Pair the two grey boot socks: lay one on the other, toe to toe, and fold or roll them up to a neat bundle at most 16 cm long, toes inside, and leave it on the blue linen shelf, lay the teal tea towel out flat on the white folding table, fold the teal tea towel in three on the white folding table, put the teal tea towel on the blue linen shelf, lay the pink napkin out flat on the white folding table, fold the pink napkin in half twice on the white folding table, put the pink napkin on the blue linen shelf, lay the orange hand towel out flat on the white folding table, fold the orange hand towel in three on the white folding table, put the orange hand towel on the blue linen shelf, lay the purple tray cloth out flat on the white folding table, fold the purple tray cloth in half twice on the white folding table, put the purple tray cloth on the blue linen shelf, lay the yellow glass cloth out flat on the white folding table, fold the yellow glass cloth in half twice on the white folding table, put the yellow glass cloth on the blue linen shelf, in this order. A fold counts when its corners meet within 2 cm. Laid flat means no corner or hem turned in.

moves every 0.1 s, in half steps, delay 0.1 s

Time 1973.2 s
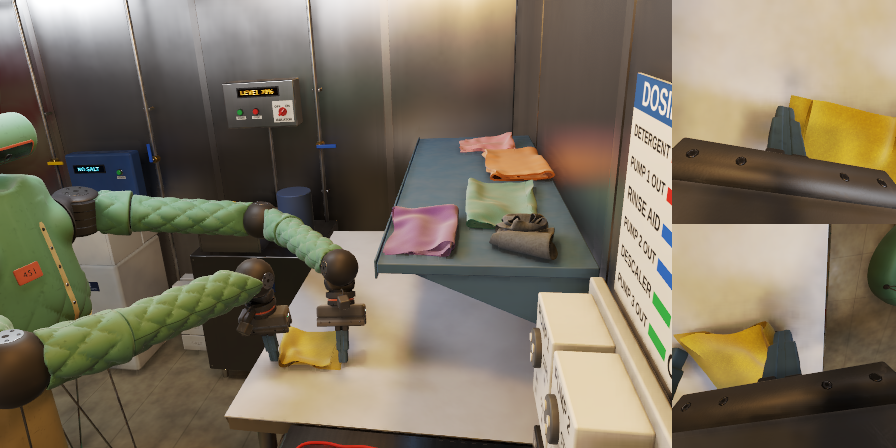C520 R449679527510599504401509512000e361609430 L489680522497591459401503514000e428633655

R506494500503500487500
R506494500501502483500e497504497 L497500500
R507496498501502483500
R507496501503500484500
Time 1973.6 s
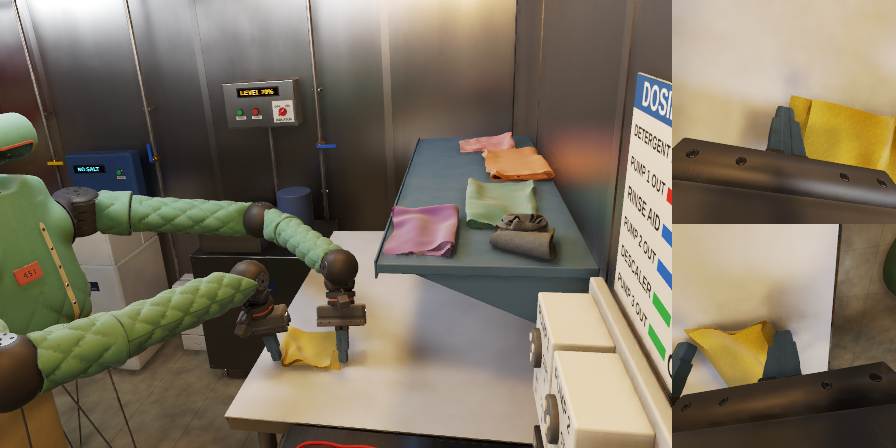C520 R451679527519598506403518513000e359608428 L489680522497591459401503514000e428634655

R510494501503500484500
R508498499502502486500
R508498499500502487500
R508498497502502488500 L499502502
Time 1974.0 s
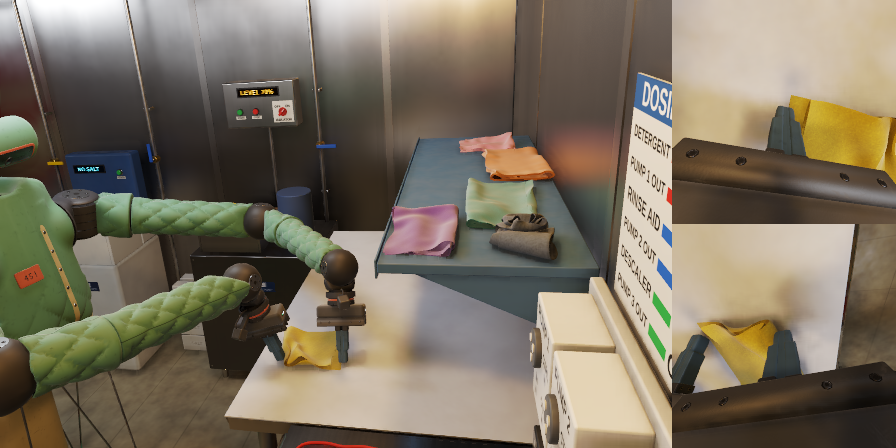C520 R453679527530595507405529514000e357609426 L489680522497591459401503514000e428635655

R508498497502502488500
R510498498502500488500 L497502500
R507498501501500490500
R506496502501502493500
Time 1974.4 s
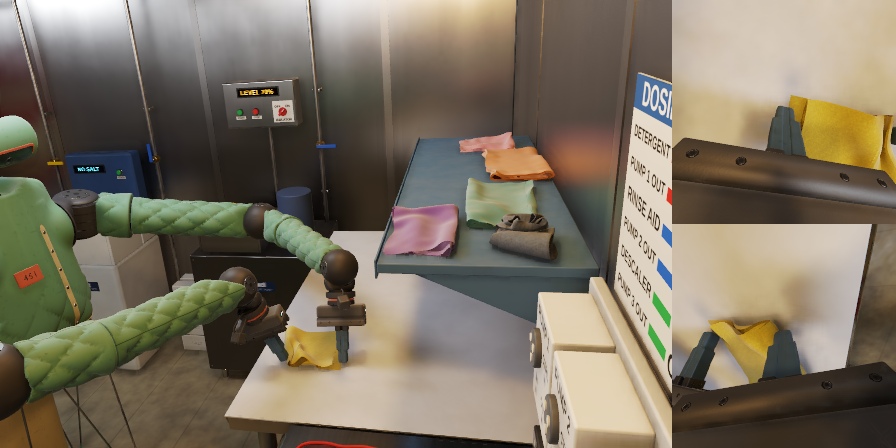C520 R455679526538592508408537515000e356610425 L489680522497591459401503514000e428635655

R504496501500502494500
R502498501500500497500
hold
hold
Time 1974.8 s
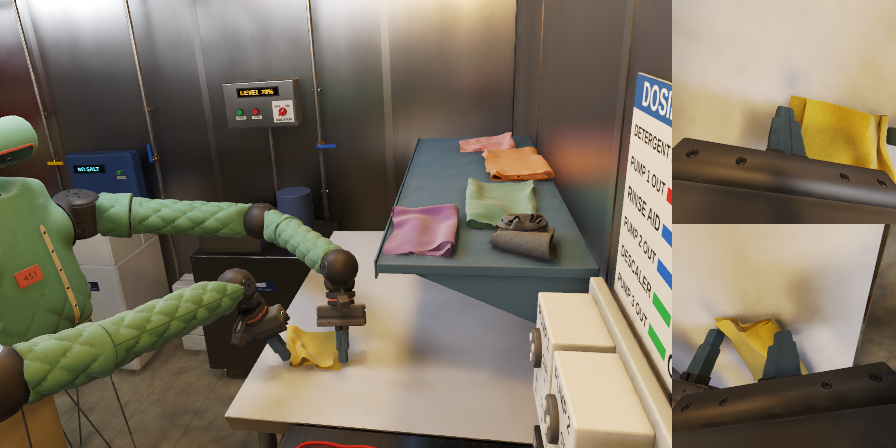C520 R457678527542590508410540516000e356611424 L489680522497591459401503514000e428635655

hold
R494498500
R492498501500500503500 L497500500
R487498500498500506500
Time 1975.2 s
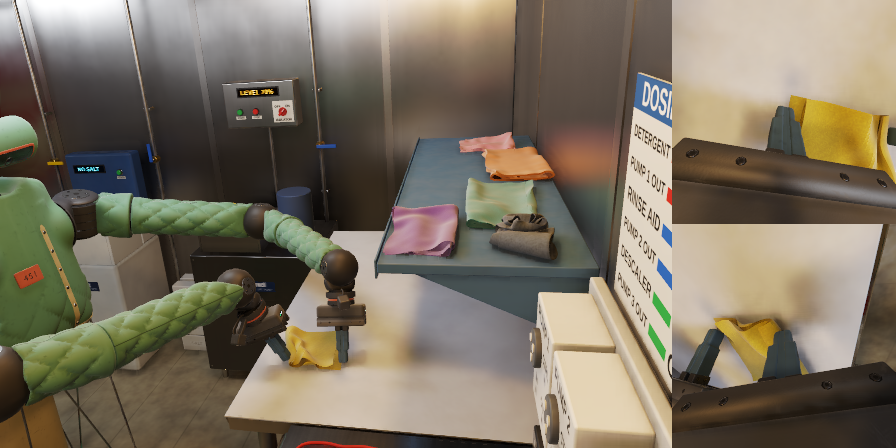C520 R456678527542591508410540516000e356611424 L489680522497591459401503514000e428635655

R483498501498500506500
R479498503498500506500 L497502500
R477496502498500506500
R479496503498498506500 L497500500
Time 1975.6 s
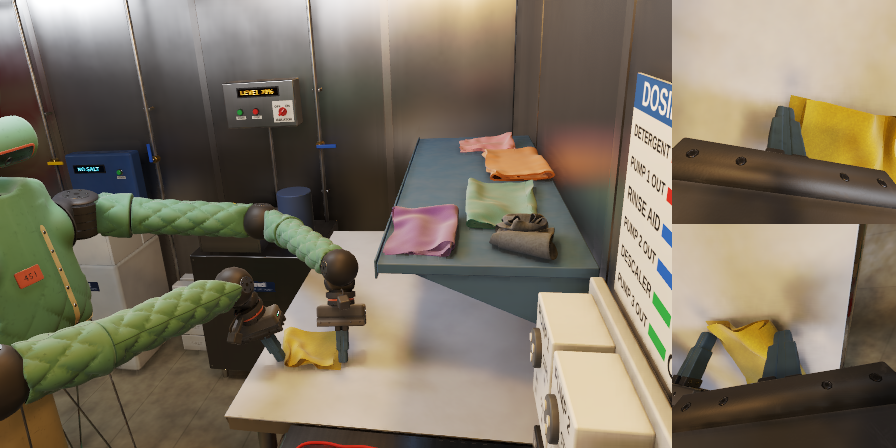C520 R453679527537593506408536515000e356610424 L489680522497591459401503514000e428635655

R478496505
R475496505499500502500
R471494504 L497502500
R471492504
